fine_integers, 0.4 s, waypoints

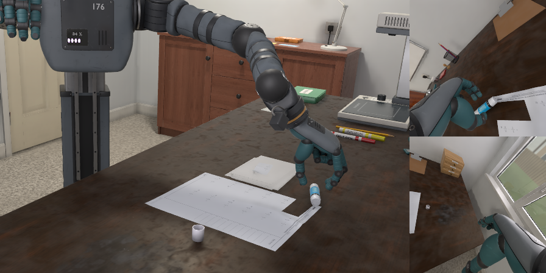R 486 -111 330, 0 0 -100, 100 0 0, 96, tips 15 -12 123, 21 106 124, 4 106 125, -13 107 122, -28 104 102. L 539 424 45, -16 10 -98, -44 -90 -2, 36, tips 15 -22 124, 23 -72 125, 6 -72 125, -10 -40 66, -21 -39 60. Camera 1354 -75 420, -91 28 -30, 28 96 6
48597,-11119,33015,22215,22214,-34,9600,1497,-1195,12309,2111,10564,12424,395,10618,12530,-1255,10668,12163,-2816,10436,10223,53933,42382,4485,-29899,6856,2816,3560,1510,-2154,12445,2347,-7218,12536,631,-7211,12519,-1006,-4015,6635,-2117,-3930,5995

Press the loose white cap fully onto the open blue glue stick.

48603,-11114,33015,22218,22213,-12,9600,1493,-1193,12310,2113,10562,12425,393,10616,12531,-1256,10666,12164,-2816,10434,10224,53919,42484,3820,-29874,6878,2796,3570,1528,-2147,12476,2344,-7245,12587,629,-7252,12568,-980,-4093,6594,-2089,-3933,6005
